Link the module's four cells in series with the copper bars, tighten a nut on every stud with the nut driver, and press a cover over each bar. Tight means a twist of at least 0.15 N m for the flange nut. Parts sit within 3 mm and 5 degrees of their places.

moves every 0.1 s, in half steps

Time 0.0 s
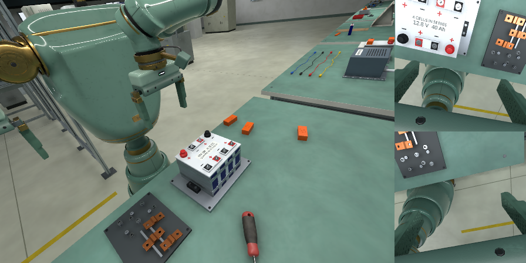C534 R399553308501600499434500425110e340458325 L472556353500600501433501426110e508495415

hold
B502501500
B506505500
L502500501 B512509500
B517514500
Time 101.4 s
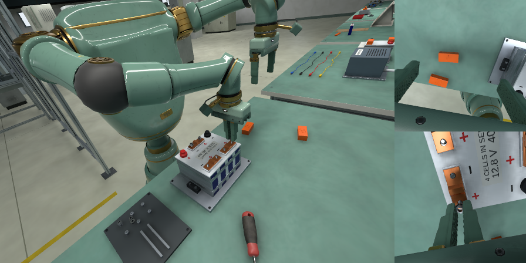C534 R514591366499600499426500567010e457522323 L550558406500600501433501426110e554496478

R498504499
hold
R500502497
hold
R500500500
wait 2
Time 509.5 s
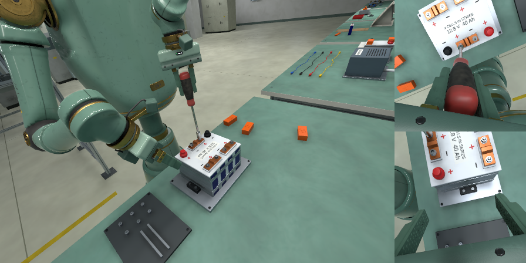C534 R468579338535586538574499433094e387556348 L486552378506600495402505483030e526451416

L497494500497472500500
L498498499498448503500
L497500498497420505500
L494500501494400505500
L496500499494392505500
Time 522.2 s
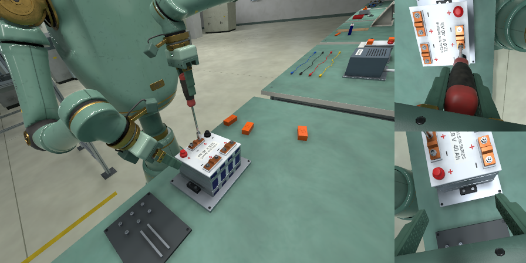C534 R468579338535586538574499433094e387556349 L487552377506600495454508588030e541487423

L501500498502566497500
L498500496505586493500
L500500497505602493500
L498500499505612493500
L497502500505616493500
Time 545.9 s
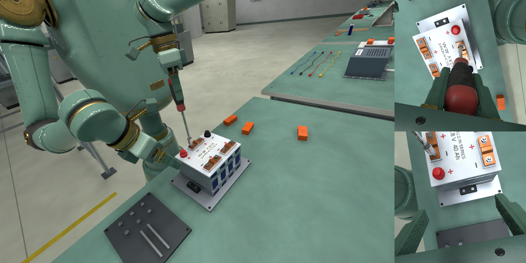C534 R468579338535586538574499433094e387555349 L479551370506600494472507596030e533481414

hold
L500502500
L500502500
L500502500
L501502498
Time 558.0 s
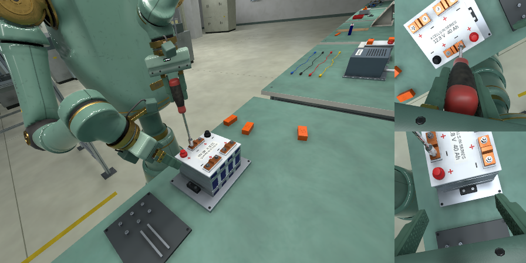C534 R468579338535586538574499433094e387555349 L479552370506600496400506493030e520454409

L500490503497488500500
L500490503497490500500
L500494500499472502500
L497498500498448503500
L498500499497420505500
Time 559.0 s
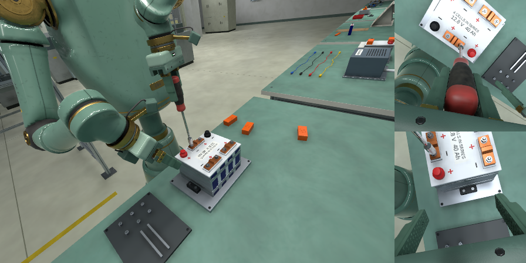C534 R468579338535586538574499433094e387555349 L478551370506600495477496403030e522456409

L501498498494390508500
L501498496495390507500
L500498497494390505500
L501498498494390505500
L501498498494390505500
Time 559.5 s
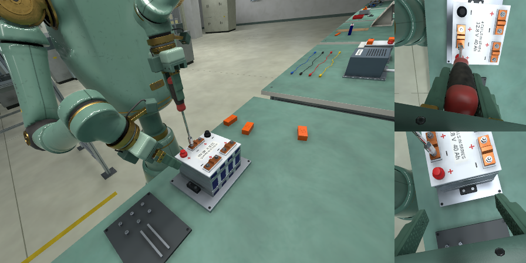C534 R468579338535586538574499433094e387555349 L478551369505600495569493428030e525461410

L501500498494390505500
L503500500494390505500
L503500502493390507500
L503498500494392505500
L500500503494390505500
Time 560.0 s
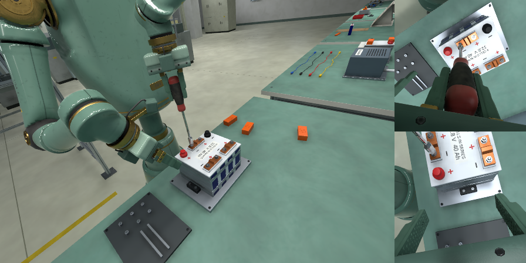C534 R468579338535586538574499433094e387555349 L478551369505600494598496518030e528466411

L502498501494390505500
L502498501494390505500
L502498501494390505500
L499500504494390505500e511524508
Re500500500 L502500504494390508500
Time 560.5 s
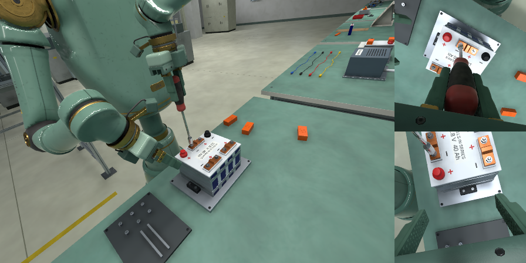C534 R468579338535586538574499433094e387556348 L479551369506600494538504592030e531473412

L505500503494390508500
L500496503494392505500
L497504508494394505500
L496498502495408504500
L499498502497428505500
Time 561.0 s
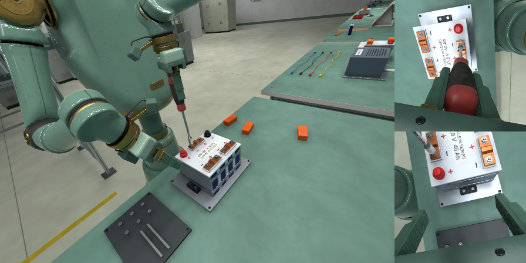C534 R468579338535586538574499433094e387555349 L479551370506600494451508587030e534480414

L499498502498458503500
hold
hold
L500498500500500500500
hold
L500500500
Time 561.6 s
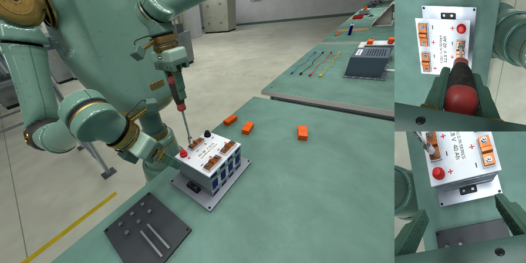C534 R468579338535586538574499433094e387555349 L479551370506600494440508580030e534482414

hold
L499502502
hold
L500502500
L501502498
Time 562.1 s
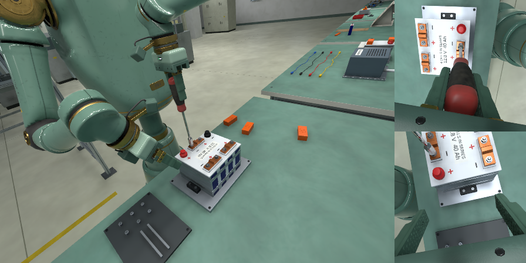C534 R468579338535586538574499433094e387555349 L479552370506600494440508580030e534482414

L501502498
L501502498500502500500
L502502497501510498500
L502502497501520498500
L503500500500532497500
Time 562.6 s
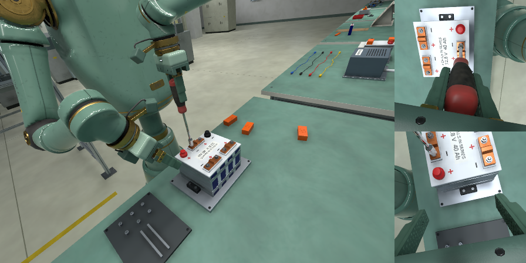C534 R468579338535586538574499433094e387555349 L480553369505600495448507585030e534482414

L501500498501544496500
L503500500501556496500
L501502498502566494500
L500502497503586492500
L497502498504604491500
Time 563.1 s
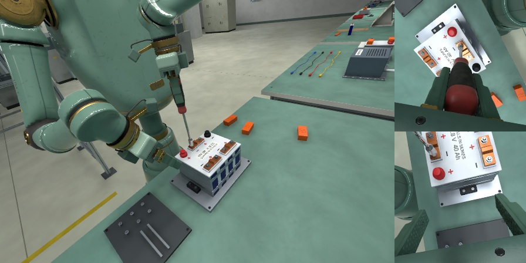C534 R468579338535586538574499433094e387555349 L480553369505600494509505599030e533478413

L497502498506612492500
L498500499505614493500
L499500502505614493500
L498502499505614493500
L496502499506614492500
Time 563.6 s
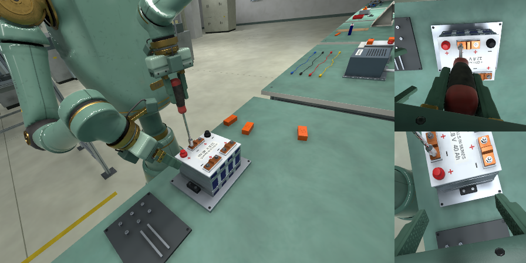C534 R468579338535586538574499433094e387555349 L479553369504600494590499544030e530470412

L496500499506616492500
L496500499506616492500
L499500502505614493500
L498502503505614493500
L498500503505614493500
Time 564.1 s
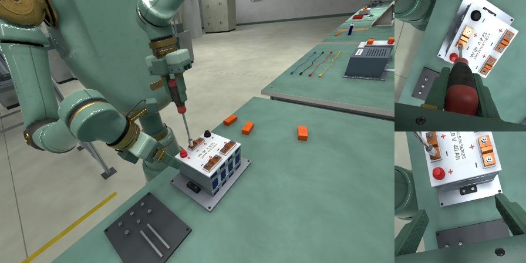C534 R468579338535586538574499433094e387555349 L478553369505600495583493445030e526464410

L496500502506614492500
L498502503506614492500
L500500500507614493500
L503500502506614495500
L501500506505614493500
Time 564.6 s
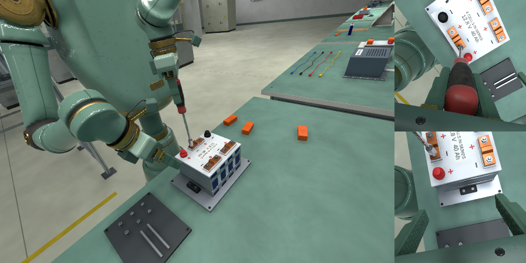C534 R468579338535586538574499433094e387555349 L478553370505600495495495400030e523459409

L502500504505614493500
L500502503506616492500
L500500503506614492500
L500500503506614492500
L503500500507612493500
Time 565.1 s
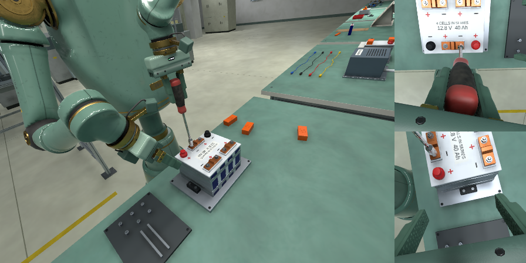C534 R468579338535586538574499433094e387555349 L479553371506600495412503453030e521455409

L503500500506596495500
L502500501503574495500
L499502502501544496500
hold
L500500500500502500500
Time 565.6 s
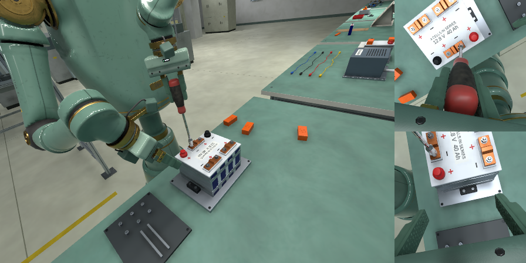C534 R468579338535586538574499433094e387555349 L479553371507600495400507497030e519453408

hold
hold
L500496500500492500500
L502492501499486502500
L502490501499488502500
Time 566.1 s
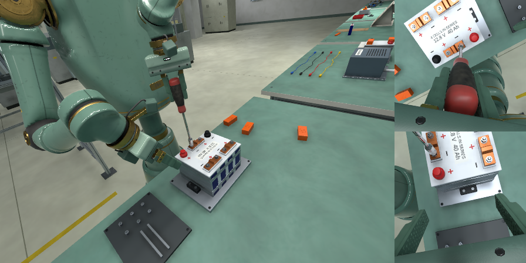C534 R468579338535586538574499433094e387555349 L479552371506600495401505491030e520453409

L500490500500490500500
L498494503497472500500
L494498501496446502500
L493498500495420504500
L497498498495400507500
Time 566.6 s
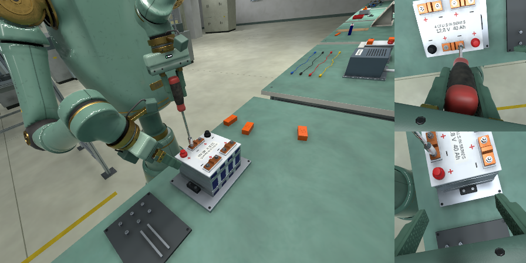C534 R468579338535586538574499433094e387555349 L478551371506600495415503448030e520453409

L500498500494392508500
L499500502493392507500
L497500500494392505500
L496498499494392505500
L496498495494390505500
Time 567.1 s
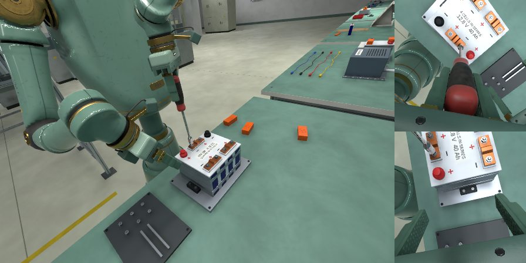C534 R468579338535586538574499433094e387555349 L478551370506600495496495400030e522456409

L500498497493390507500
L503498500493390507500
L503500500493390507500
L501500498494390505500
L500498497494390505500
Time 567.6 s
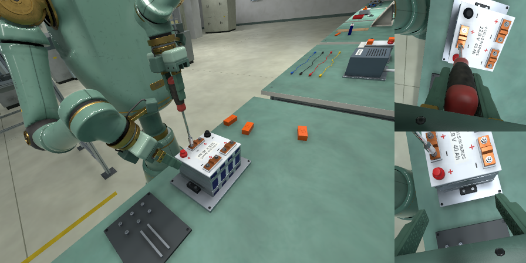C534 R468579338535586538574499433094e387555349 L478551370505600494581493442030e525461410

L500498497494390505500
L504500498495390507500
L505500503493390507500
L505498503493390507500e513516506
L500498503494390505500
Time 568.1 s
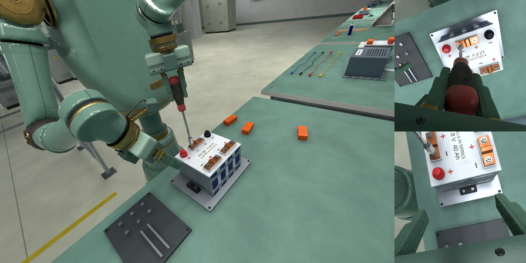C534 R468579338535586538574499433094e387555349 L479551369505600494593498537030e529466411

L502498501495390507500
L502500501495390507500
L502500501494390505500
L500500503494390505500
L501498506493390507500
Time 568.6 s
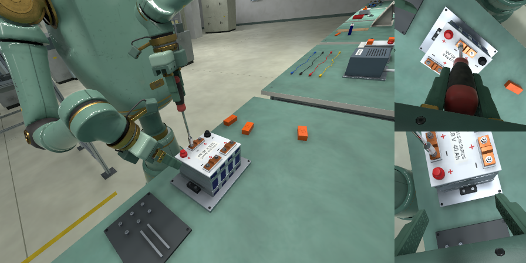C534 R468579338535586538574499433094e387555349 L479551369506600494529504596030e532473413

L499498504494390505500
L500498503495392507500
L499500504495408507500
L499500502497428505500
L493500503497458500500e500508500
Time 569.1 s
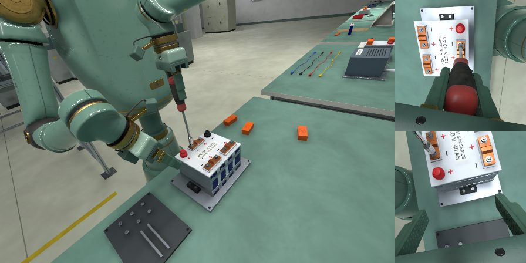C534 R468579338535586538574499433094e387555349 L480551370506600494442508581030e534481414

Re499504494
L499500502500498500500e500496500
Re497508493
hold
hold
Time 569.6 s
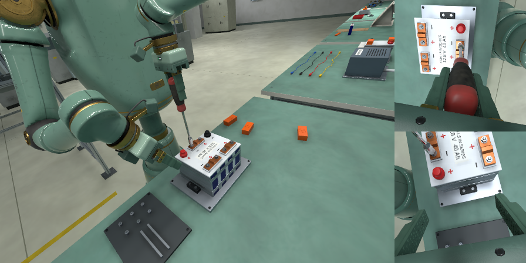C534 R468579338535586538574499433094e387555349 L479551370506600494440508580030e534482414

hold
L498500499
hold
L500502500
L500502500
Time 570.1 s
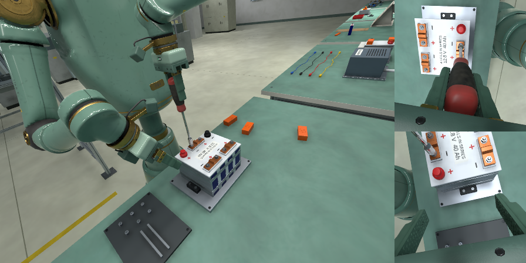C534 R468579338535586538574499433094e387555349 L479552370506600494440508580030e534482414

L501502498
hold
L501502498
L501502498500502500500
L504502498500510500500
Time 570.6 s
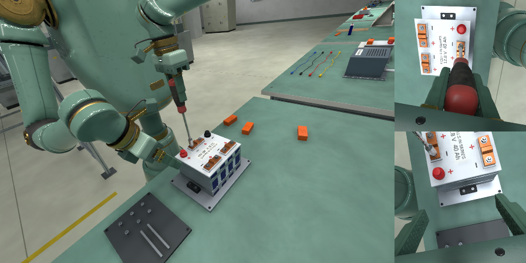C534 R468579338535586538574499433094e387555349 L480553370506600495441508581030e534482414

L504500501498520499500
L503500500500532497500
L501500498501544496500
L500502497502556494500
L500502497502566494500
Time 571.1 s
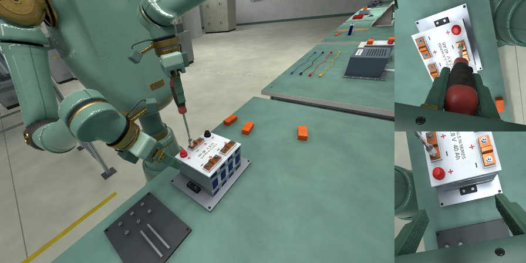C534 R468579338535586538574499433094e387555349 L480553369505600494476507597030e533480414

L498502499503586492500
L500502497505604493500
L500500497505612493500
L497500498506614492500
L494502501504616491500
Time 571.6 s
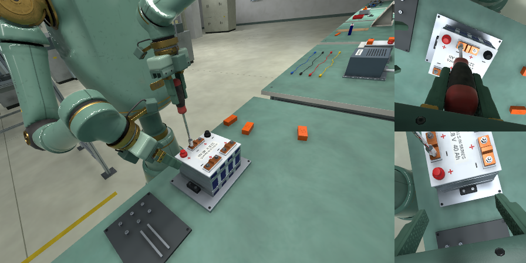C534 R468579338535586538574499433094e387555349 L479553369505600494564501577030e531473412

L498502499505616493500
L497500500505614493500
L499500502505614493500
L496502499506616492500
L496502499506614492500
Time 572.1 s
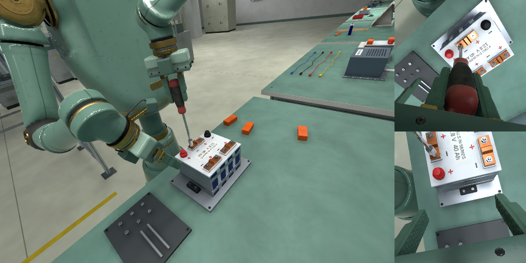C534 R468579338535586538574499433094e387555349 L478553369505600495598494483030e527466410

L499500502505614493500
L498500503505614493500
L498500503505614493500
L496500502506616492500
L497500500507614493500
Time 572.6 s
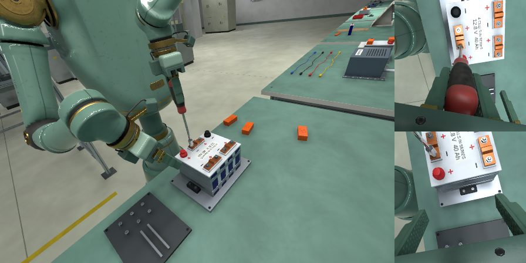C534 R468579338535586538574499433094e387555349 L478553370505600495535494407030e524460409

L502502501506614495500
L500500503506614495500
L501500506505616493500
L502502504505614493500
L503500502506614495500
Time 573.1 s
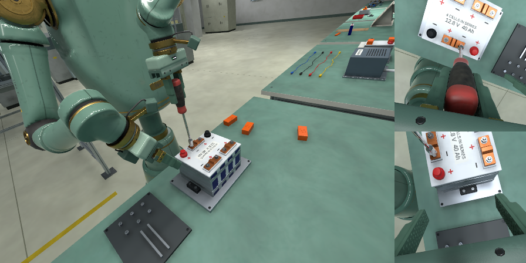C534 R468579338535586538574499433094e387555349 L478553371505600495438499421030e521456409

L503500500507616493500
L499500502506612492500
L502500501505596493500
L502500501503576495500
L502500501501542498500
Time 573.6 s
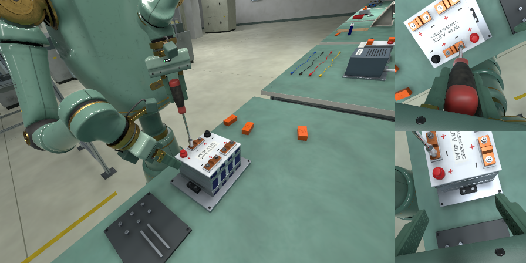C534 R468579338535586538574499433094e387555349 L479553371506600495400506494030e519453408

hold
L500500500500502500500
hold
hold
L498494499500492500500
